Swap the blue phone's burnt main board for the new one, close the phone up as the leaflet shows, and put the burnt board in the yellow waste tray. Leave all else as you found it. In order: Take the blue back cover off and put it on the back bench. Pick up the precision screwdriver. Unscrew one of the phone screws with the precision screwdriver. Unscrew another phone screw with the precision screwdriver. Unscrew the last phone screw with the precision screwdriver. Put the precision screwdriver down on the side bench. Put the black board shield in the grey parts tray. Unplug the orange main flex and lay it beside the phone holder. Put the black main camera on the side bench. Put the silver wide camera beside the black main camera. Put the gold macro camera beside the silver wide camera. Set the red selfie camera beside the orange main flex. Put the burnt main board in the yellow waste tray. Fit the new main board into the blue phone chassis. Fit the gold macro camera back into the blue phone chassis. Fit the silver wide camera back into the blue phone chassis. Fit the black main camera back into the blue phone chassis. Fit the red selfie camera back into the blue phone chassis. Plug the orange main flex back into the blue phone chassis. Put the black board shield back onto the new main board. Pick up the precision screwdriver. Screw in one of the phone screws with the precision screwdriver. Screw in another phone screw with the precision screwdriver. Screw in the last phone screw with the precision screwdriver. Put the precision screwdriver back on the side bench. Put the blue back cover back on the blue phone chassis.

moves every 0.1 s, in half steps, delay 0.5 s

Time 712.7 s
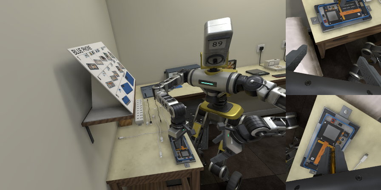C524 R523641386500600500414500449009e509590457 L558638370446579529547500588110e659604355

R498506501500606500500
R498506501502606499500
R498506501502608499500
R498506501502608499500
R498506501500606500500e500512500
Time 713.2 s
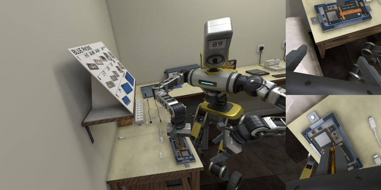C524 R523641386500600499411501546009e509590457 L558638370446579529547500588110e659604355

R498506501501606502500
R498506501502606499500
R498506501502608499500
R499506503500608500500
R499506503500600500500
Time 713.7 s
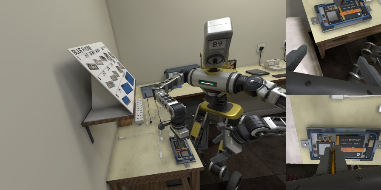C524 R523641386500600499492501600009e509591457 L558638370446579529547500588110e659604355

R499506503502562499500
hold
hold
hold
R498504501
